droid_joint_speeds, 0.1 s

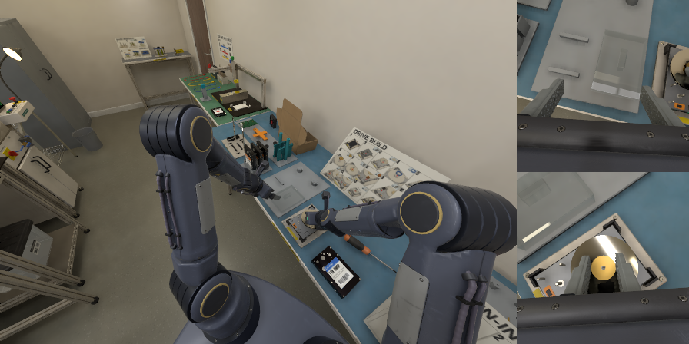R joints -33 52 -13 111 24 -10 147, 505 23 55, 50 28 -82, 50 -87 0, 32. L joints -10 24 -26 124 107 15 40, 492 234 126, 61 -22 -76, -35 -94 0, 101. Torso joints 579. Camera 43 41 735, 61 34 -71, 49 -87 0

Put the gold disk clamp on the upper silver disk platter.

[0.00, 0.00, 0.00, 0.00, 0.00, 0.00, 0.00, 0.81, 0.00, 0.00, 0.00, 0.00, 0.00, 0.00, 0.00, 0.08, 0.000]
